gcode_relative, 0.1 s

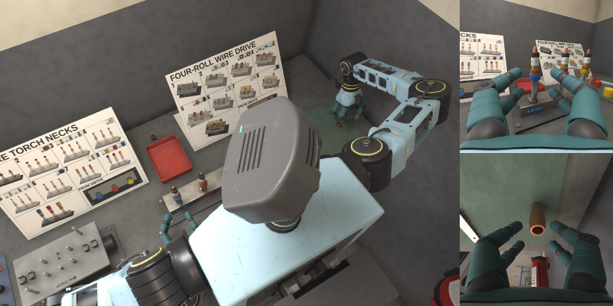R 353 -545 68, -26 -1 -97, 0 -100 1, 41, tips 18 -29 131, 19 29 131, -19 29 131, -19 -28 131. L 290 150 120, 90 -38 22, -39 -92 0, 42, tips 19 29 131, 19 -30 132, -19 -29 131, -19 29 131. Base. Camera -88 165 1079, 45 -23 -86, -49 -87 -2

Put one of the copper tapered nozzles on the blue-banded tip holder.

T1 G91 G1 X-0.1 Y-1.0 Z-2.3
T2 G91 G1 X0.0 Y0.0 Z0.0 A0.0 B0.0 C0.0 S41.9
